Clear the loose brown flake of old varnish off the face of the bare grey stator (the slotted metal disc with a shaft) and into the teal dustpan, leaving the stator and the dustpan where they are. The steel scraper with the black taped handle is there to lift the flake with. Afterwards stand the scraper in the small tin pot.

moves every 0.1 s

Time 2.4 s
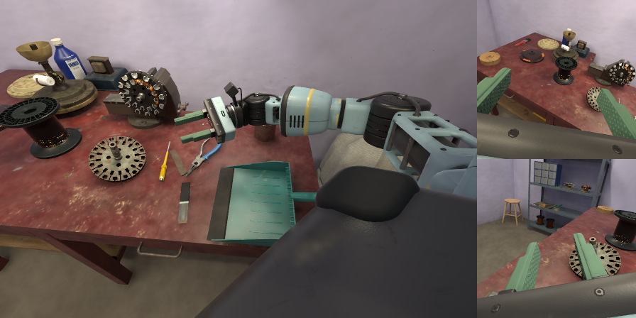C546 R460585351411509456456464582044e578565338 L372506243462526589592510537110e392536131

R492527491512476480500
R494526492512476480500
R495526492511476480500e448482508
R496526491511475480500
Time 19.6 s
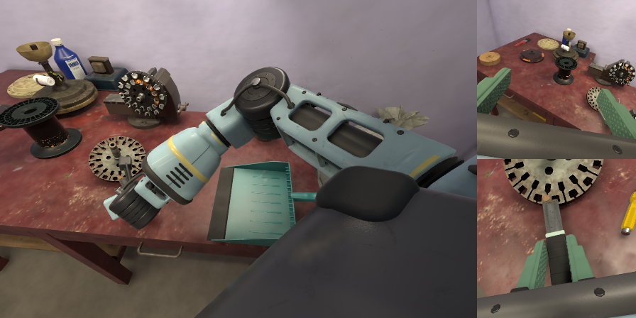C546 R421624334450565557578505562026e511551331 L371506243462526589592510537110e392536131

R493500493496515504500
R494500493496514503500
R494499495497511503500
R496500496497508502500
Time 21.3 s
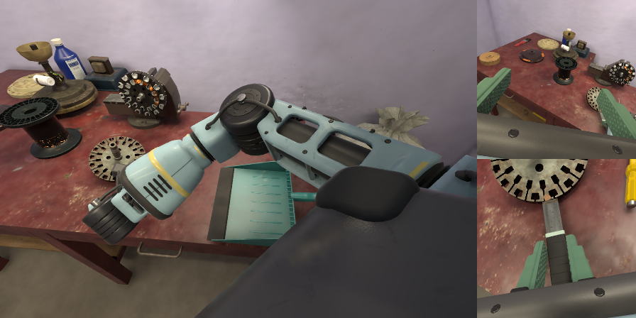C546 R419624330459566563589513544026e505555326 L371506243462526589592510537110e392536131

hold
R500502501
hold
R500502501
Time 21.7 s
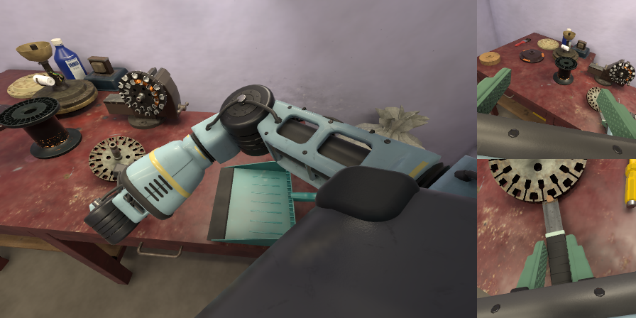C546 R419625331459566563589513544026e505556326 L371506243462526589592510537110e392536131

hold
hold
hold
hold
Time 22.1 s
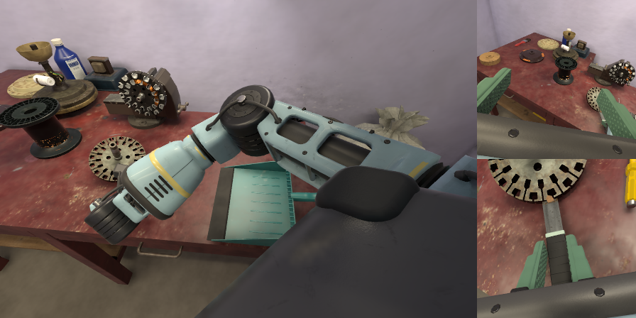C546 R419625331459566563589513544026e505556326 L371506243462526589592510537110e392536131

R501501499
hold
R501501499
hold
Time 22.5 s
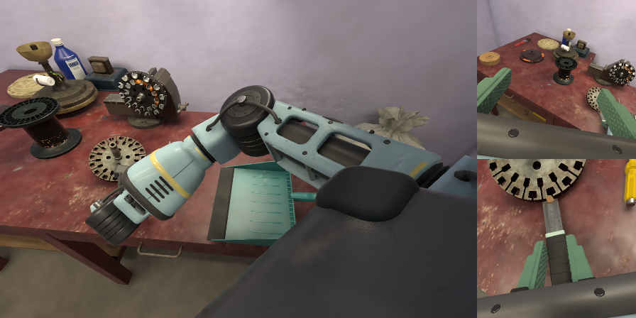C546 R419626330459566563589513544026e505556326 L371506243462526589592510537110e392536131

R501500499
hold
R500500501
hold
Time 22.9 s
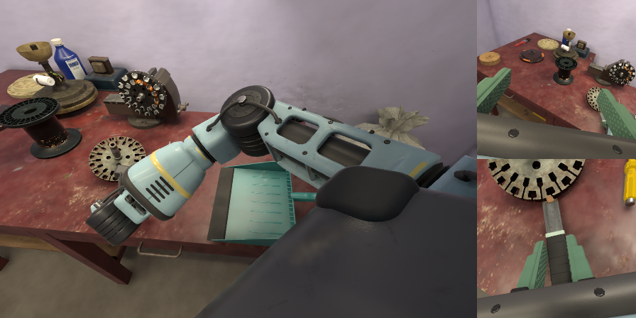C546 R419626331459566563589513544026e505556326 L371506243462526589592510537110e392536131

R499500502
hold
hold
hold
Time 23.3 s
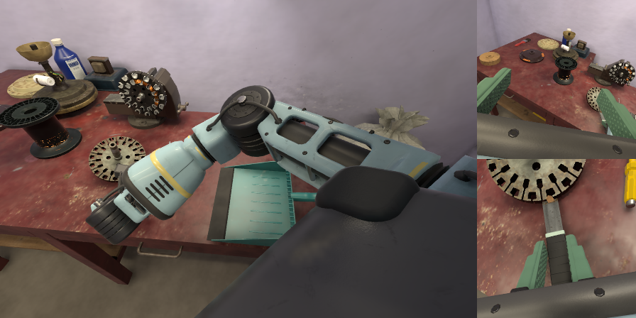C546 R419626331459566563589513544026e505556326 L371506243462526589592510537110e392536131

hold
R501500499
R501500498
R501500498
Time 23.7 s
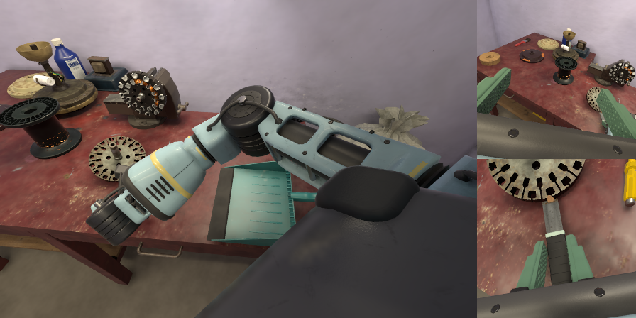C546 R419626330459566563589513544026e505556326 L371506243462526589592510537110e392536131

R500500498
R500500498
R501500498
hold
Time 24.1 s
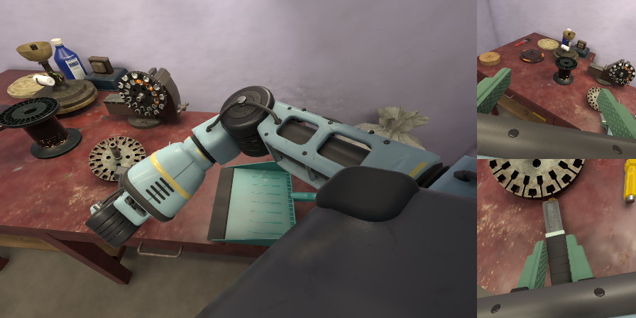C546 R419626330459566563589513544026e505556326 L371506243462526589592510537110e392536131

hold
R500500500
hold
R499500500
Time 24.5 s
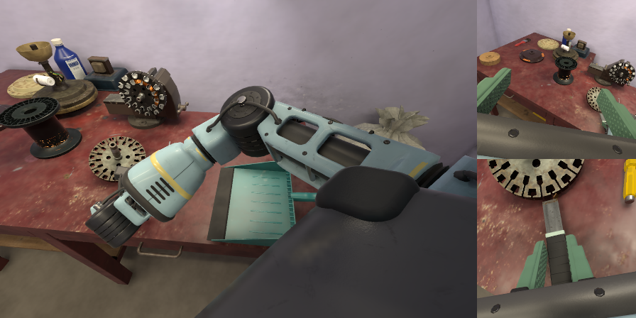C546 R419626330459566563589513544026e505556326 L371506243462526589592510537110e392536131

R499499501
R499499502
R498499502
R498499502
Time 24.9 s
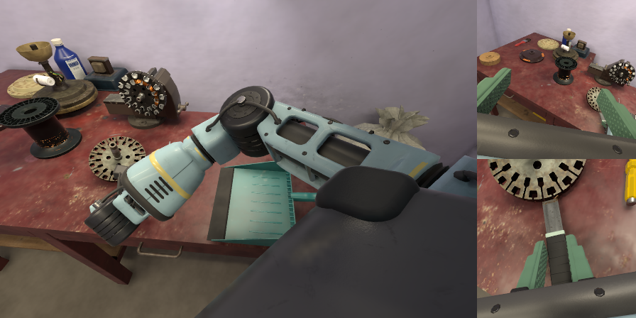C546 R419626330459566563589513544026e505556326 L371506243462526589592510537110e392536131

hold
R499499501
hold
hold
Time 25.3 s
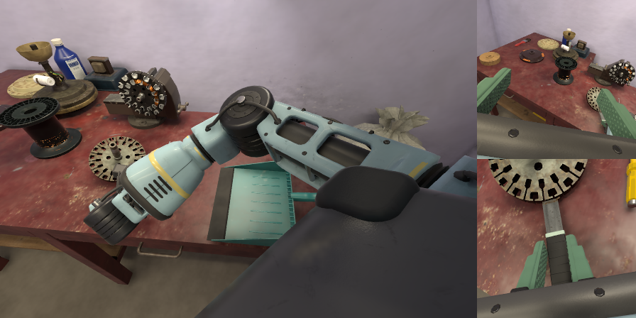C546 R418625331459566563589513544026e505556326 L371506243462526589592510537110e392536131

hold
hold
R501500498
R502500497
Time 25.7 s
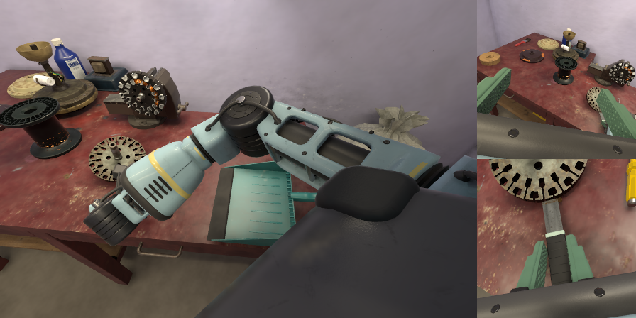C546 R419625330459566563589513544026e505556326 L371506243462526589592510537110e392536131

R505499497500499498500
R507499498500497496500
R509500499500495495500
R511501500500493493500
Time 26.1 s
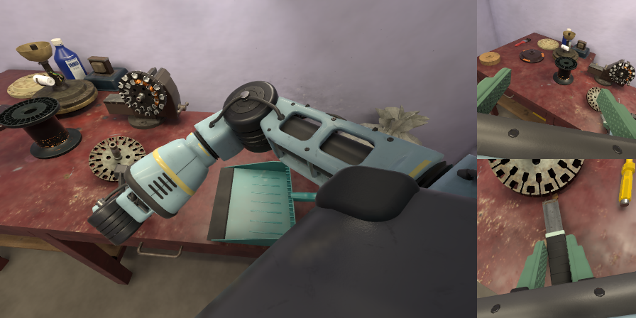C546 R422625329459568561587508549026e506555327 L371506243462526589592510537110e392536131

R512500502500493492500e505488506
R510499501500493492500
R508499501500494494500
R506500501500496496500
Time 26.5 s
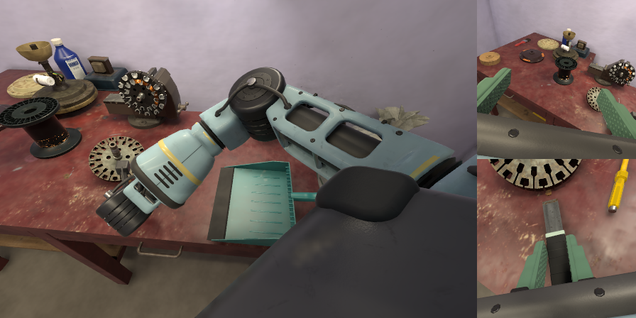C546 R430625329461572557582499558026e512551329 L376506241461526588592510538110e397536130

hold
hold
R499500500500500499500
hold
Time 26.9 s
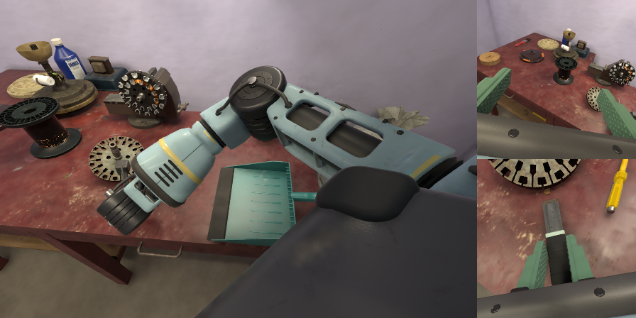C546 R430626329462573557581497559026e513550329 L376506241461526588592510538110e397536129

hold
R499500499
R498500499
R495500498
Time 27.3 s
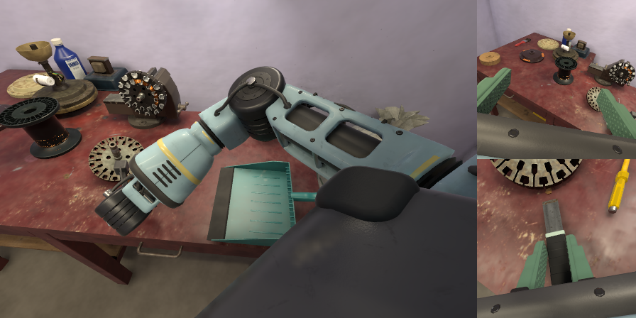C546 R426625330462573557582497558026e509550330 L372506243462526589592510537110e392536131

R493500498500500501500
R492500498
R492500498
R492501500
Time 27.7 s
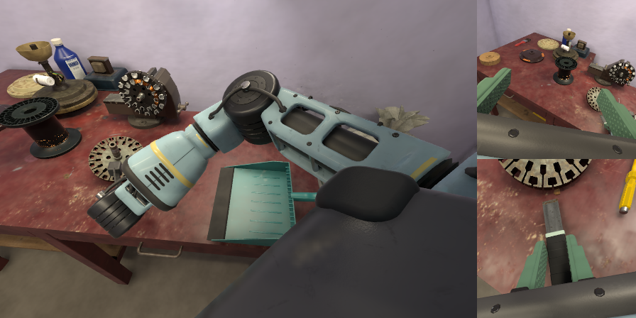C546 R422625329461573557582498558026e506551328 L372506243462526589592510537110e392536131

R493502502
R493502504
R494501504
R495501503
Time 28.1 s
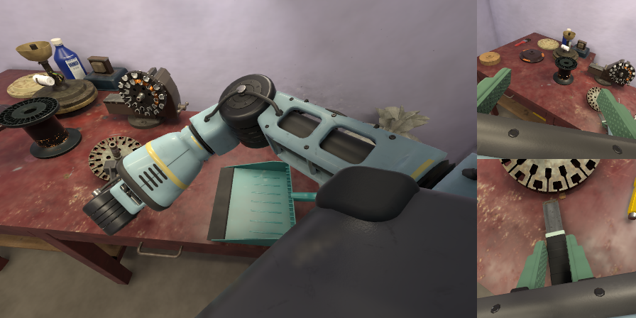C546 R419626331461573557582498558026e505552327 L372506243462526589592510537110e392536131

R498502502
R500501502
R502500503
R503500503
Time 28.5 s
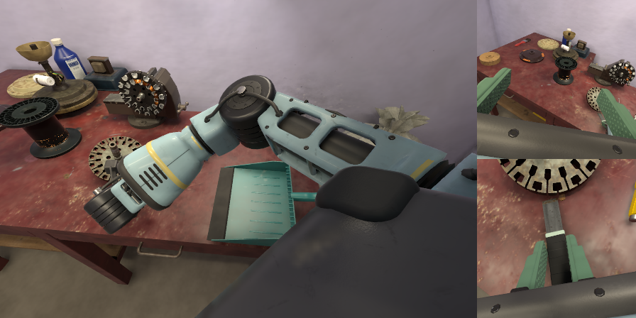C546 R423627330461573557581498559026e508552326 L376506241461526588592510538110e397536129

R504500503
R504500503
R504499504
R504500504
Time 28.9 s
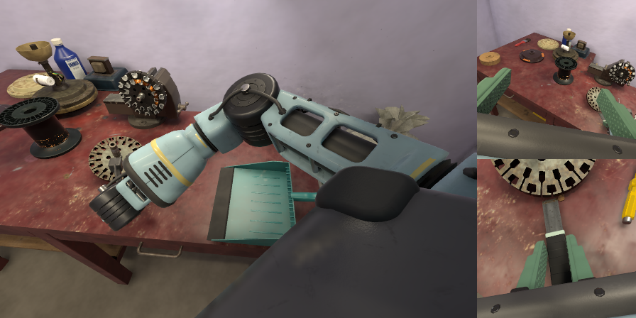C546 R425627331461573557581498559026e510552327 L376506241461526588592510538110e397536129

R504500504
R504500503
R504500503
R503500502
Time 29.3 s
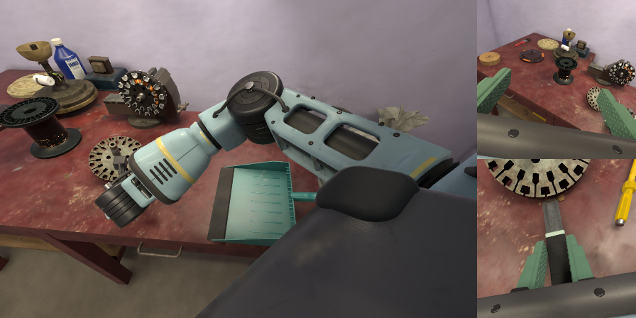C546 R423626334461573557582498558026e508551329 L372506243462526589592510537110e392536131

R502500502
hold
hold
hold
R501499499500499500500
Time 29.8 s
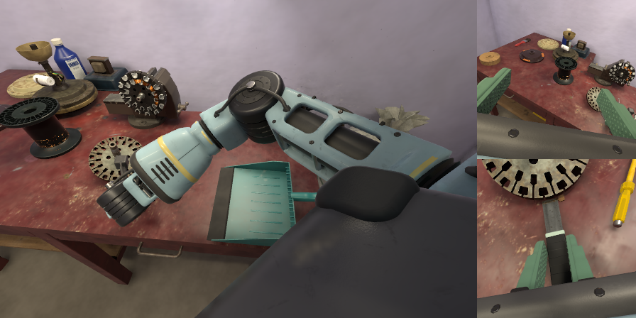C546 R423626335461573557581498558026e509551329 L372506243462526589592510537110e392536131

R503500497
R505500496500498500500
R506500495500497500500
R507499499500495500500
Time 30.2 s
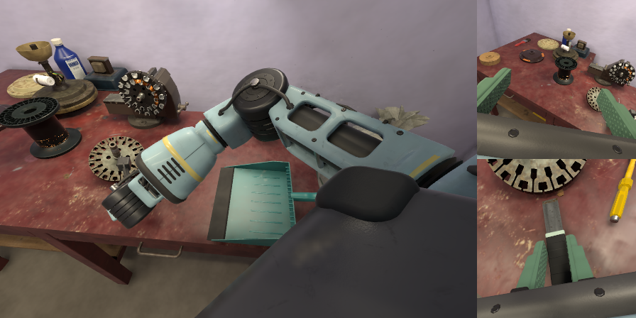C546 R429627331459573555579498562026e514551330 L376506241461526588592510538110e397536129

R509499503500494500500
R511499506500493500500
R511500507500493500500
R509500508500493500500e514493508
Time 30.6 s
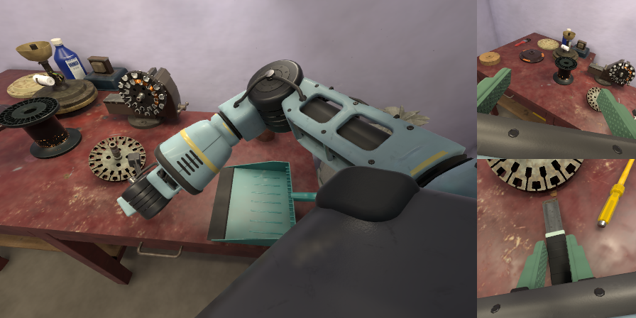C546 R430626336454573551572498569026e517549335 L372506243462526589592510537110e392536131

R507500507500494500500
R504500505
R501500504500499500500
R499500504
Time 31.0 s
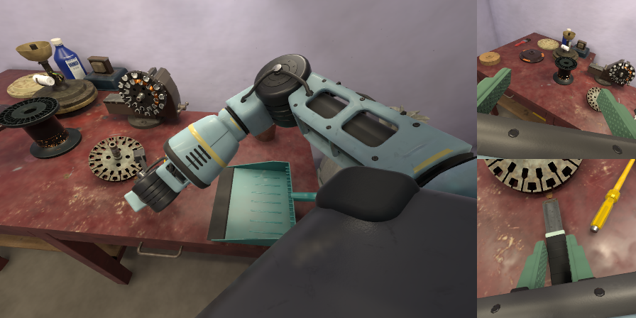C546 R431626338452573549569498572026e520548336 L372506242462526589592510537110e392536131

hold
R499500501
R499500501
R498500501
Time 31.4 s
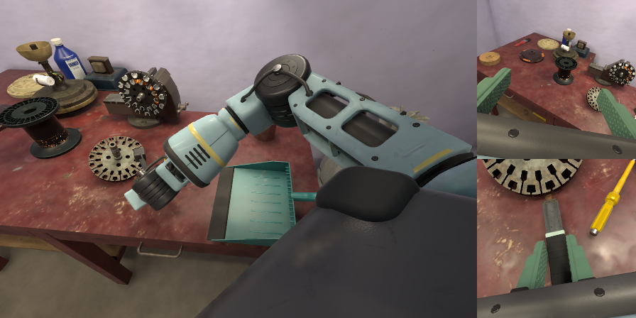C546 R431626339452573549569498572026e520548336 L372506243462526589592510537110e392536131

hold
hold
hold
hold
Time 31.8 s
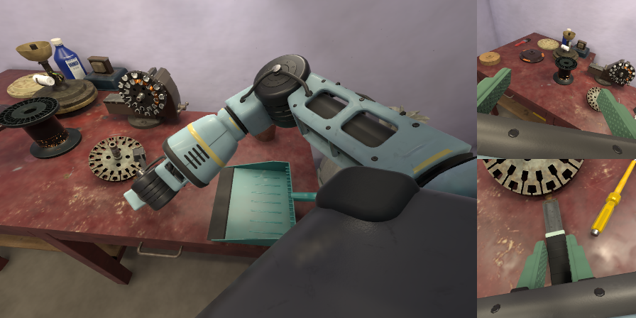C546 R430626339452573549569498572026e520548336 L372506243462526589592510537110e392536131

hold
R501499501500498500500
R503499503500495500500
R504500504500492500500
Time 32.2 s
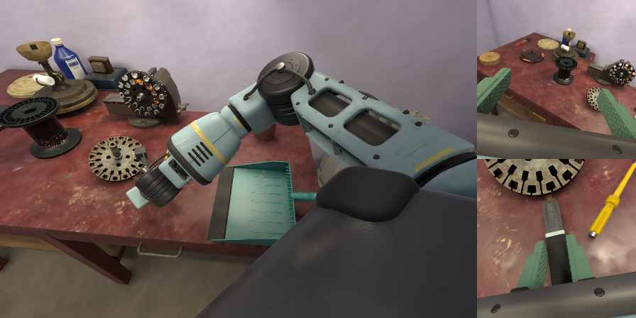C546 R435627338449573546565498576026e525547336 L376506241461526588592510538110e397536129

R505500505500490500500
R505499506500488500500
R505499506500488500500
R504500505499491500500
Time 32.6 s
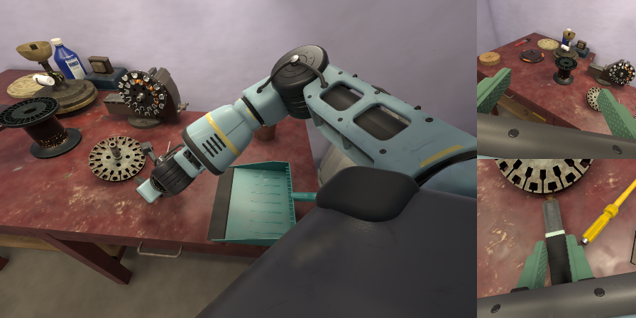C546 R433626342443573537552497585026e528545340 L372506243462526589592510537110e392536131

R502500503499494500500
R501500501
R500500501
hold
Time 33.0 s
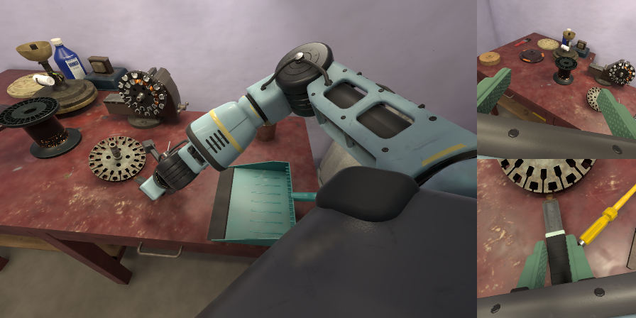C546 R437627341441573534548498588026e533545340 L376506241461526588592510538110e397536129

R499500501
hold
hold
R499500500
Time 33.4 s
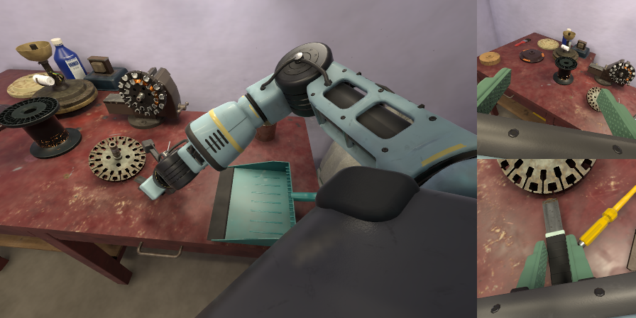C546 R437627341441573534548498588026e533545340 L376506241461526588592510538110e397536129

hold
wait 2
R501500499
R502499498500501499500
R503498497
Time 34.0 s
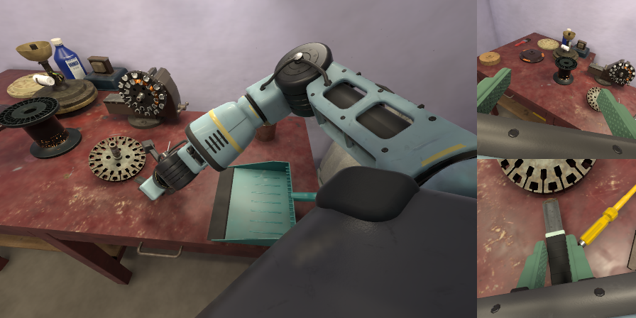C546 R437626341442574534549498587026e532544339 L376506241461526588592510538110e397536129

R503498496500502498500
R503499496500503498500
R502499496499503498500
R501500497499502499500
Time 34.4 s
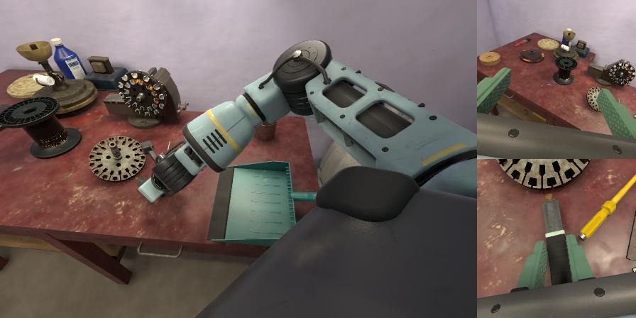C546 R438626339445575536552497585026e532543339 L376506241461526588592510538110e397536129

R500501498
R500502499500501500500
R500502500
hold
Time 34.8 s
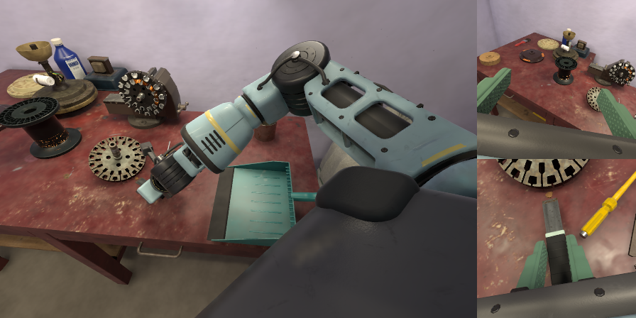C546 R435626340446575537554497584026e528544340 L372506242462526589592510537110e392536131

hold
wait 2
R499500501
R498500502
R497500502
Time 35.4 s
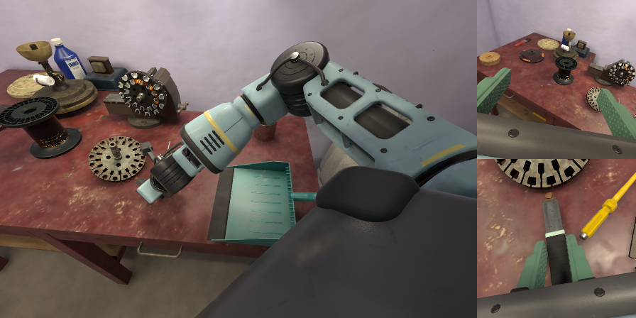C546 R434626341446576537554497584026e527544339 L372506243462526589592510537110e392536131

R497500502
R497500501
R498500501
R498500501
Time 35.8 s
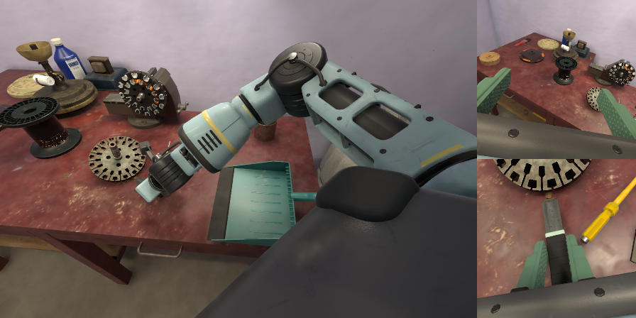C546 R437627340446576537553497585026e530544339 L376506241461526588592510538110e397536129

R498500501
R498500501
hold
hold
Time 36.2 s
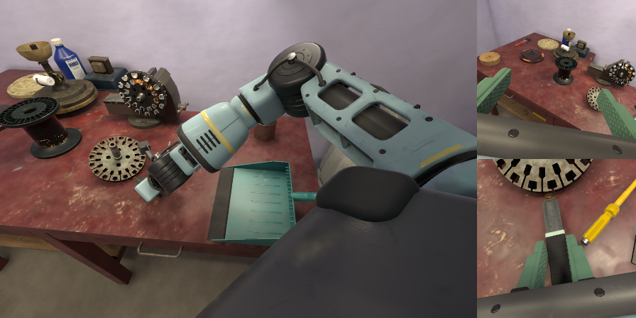C546 R433627342446576537554497584026e526544339 L372506243462526589592510537110e392536131

hold
hold
hold
R500500500
R500500500499500500504
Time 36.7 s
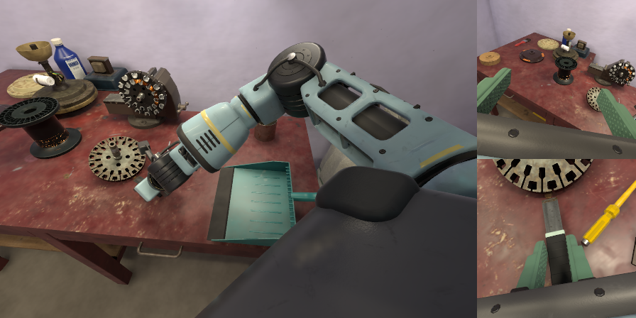C546 R433626342446576537554497584026e526544339 L372506243462526589592510537110e392536131

hold
R500500500500500500500
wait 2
R500499500
hold
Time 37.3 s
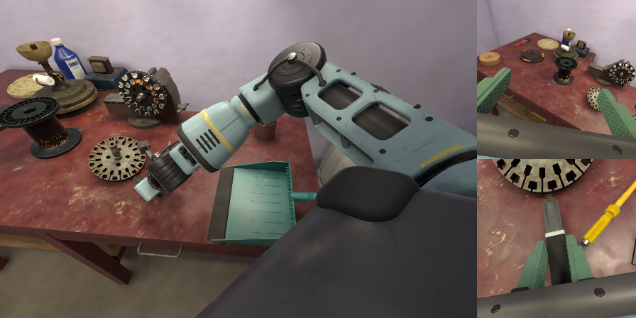C546 R436627340446576536553497585025e529544338 L376506241461526588592510538110e397536129

hold
R500499500
hold
R500498501
hold
R499499500
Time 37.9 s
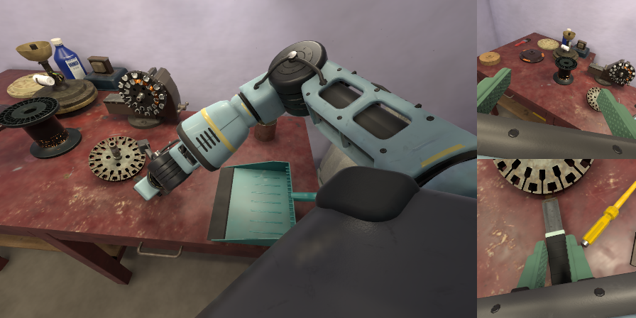C546 R436626341446576536553497585025e530544338 L376506241461526588592510538110e397536129

hold
hold
hold
R500499500500501500500
R498499500500503500500
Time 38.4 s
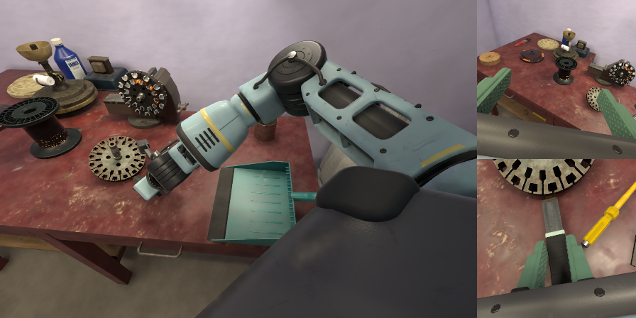C546 R436626341446576537554497584025e529544338 L376506241461526588592510538110e397536129

R496499499500505500500
R496499499500505500500
R496498500500504500500
R497499501
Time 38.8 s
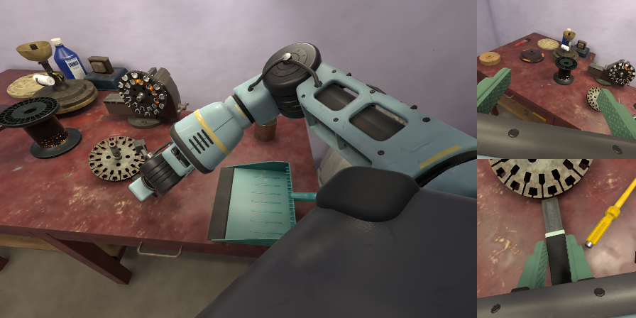C546 R434625340448576540559498581025e527544337 L376506241461526588592510538110e397536129

R498499501500501500500
R498499502
R497499502
R497499503
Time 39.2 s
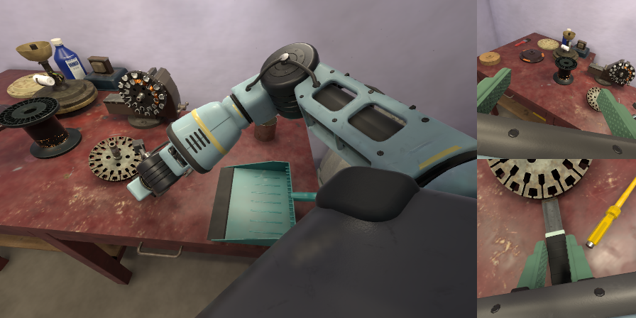C546 R430625342450576541561498580025e522544338 L372506242462526589592510537110e392536131

R497499503
R497499503
R497499503
hold
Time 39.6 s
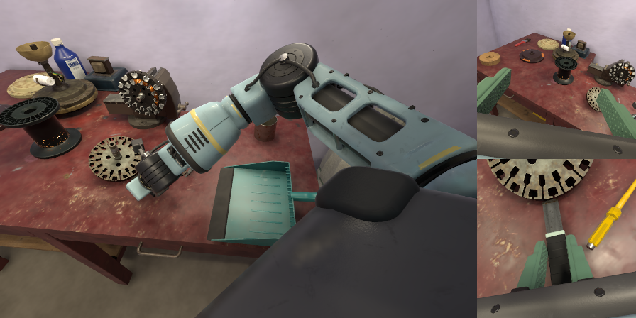C546 R430625342450576540561498580025e522544338 L372506242462526589592510537110e392536131

hold
R499499502501500501490
R500499502
R502500500
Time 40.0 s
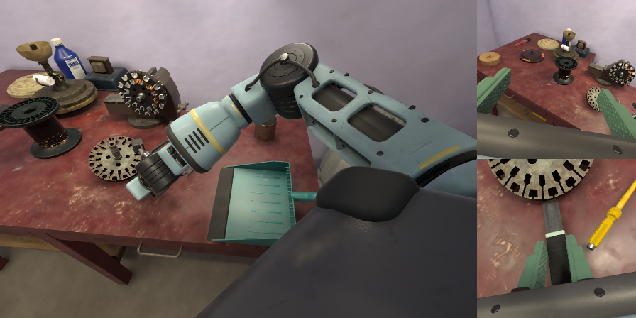C546 R430625342450576540560498580025e522544338 L371506243462526589592510537110e392536131

R504500498502500502500
R505501496503500502500
R506502495503500503500
R506502496503500504500
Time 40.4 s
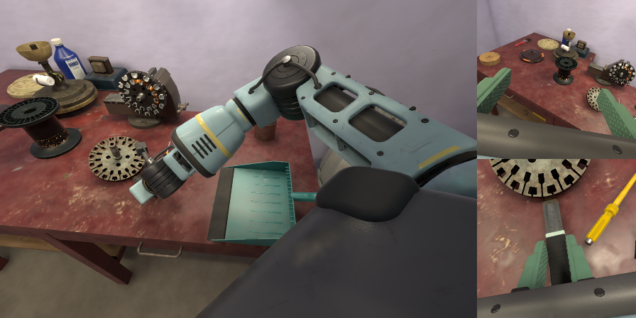C546 R432625341447573543561497579025e524545338 L371506242462526589592510537110e392536131

R506501496503500504500
R504501497503500503500
R502501498502500503500
hold
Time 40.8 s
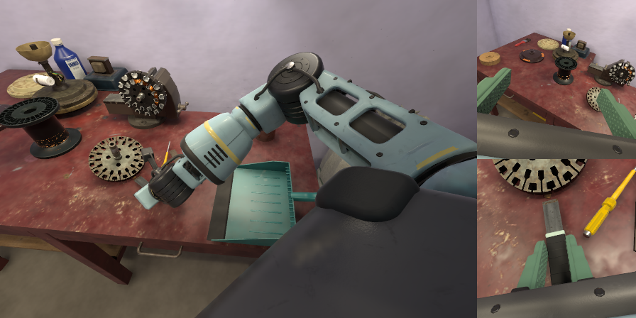C546 R434626339443569546561497579025e526548339 L371506242462526589592510537110e392536131

hold
hold
R499500501
R498500502
R496500503
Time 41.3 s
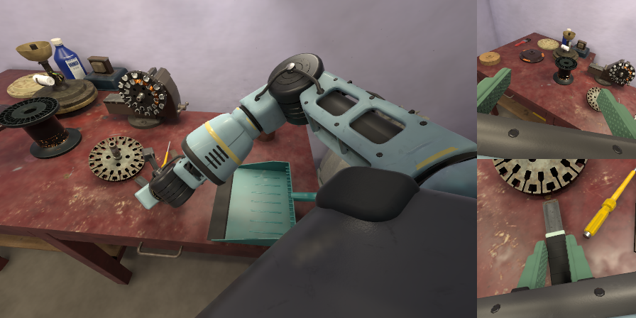C546 R437626338443568545560497580025e530548338 L376506241461526588592510538110e397536129

R495501503
R495501503500501500500
R495500503e495498498
R495499503e495497498
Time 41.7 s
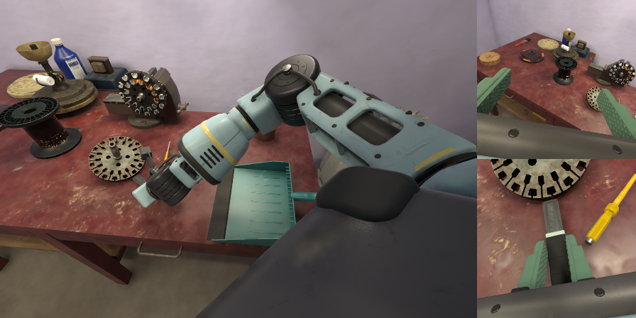C546 R434626340443568546561497579025e528548338 L376506241461526588592510538110e397536129

R496499503e497499499
Re500500500
R497498503
hold
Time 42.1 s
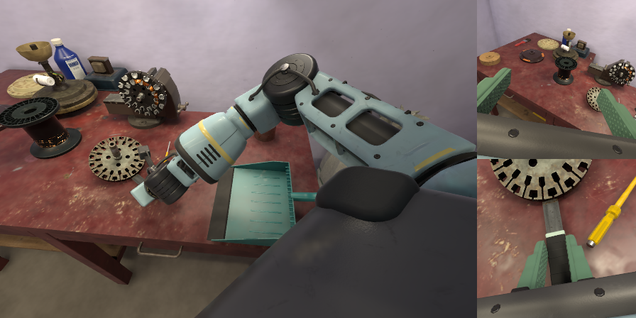C546 R430626342444569546561497579025e524548338 L372506243462526589592510537110e392536131

R497497503
R496497504
R496497504501500502500
R496497504
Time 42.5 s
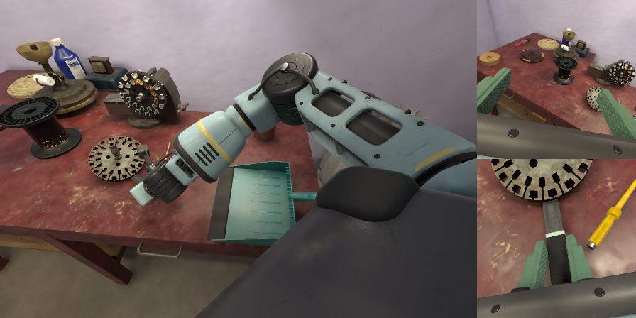C546 R430626342444569545561498579025e524548338 L371506243462526589592510537110e392536131

R496498504
R496498504
hold
R497498503
